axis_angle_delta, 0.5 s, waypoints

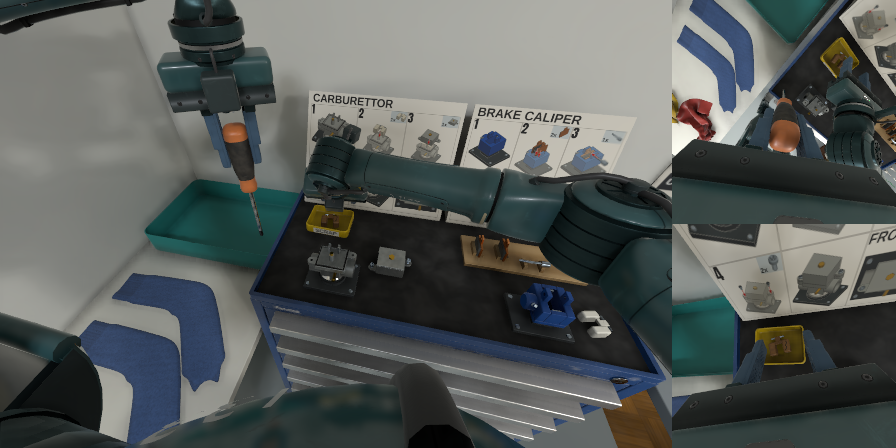R 565 133 98, 62 11 -78, 14 -99 -2, 52. L 407 232 273, 2 2 -100, 51 -86 -1, 29. Base. Head 15 44. Camera 109 21 474, 69 18 -70, 25 -97 0

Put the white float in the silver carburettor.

right position: -4.8 -19.2 2.2; rotation: 0.15 0.27 -0.95 33.4
left position: 0.0 0.0 0.0; gripper: 0.0
base: 0.0 0.0 0.0
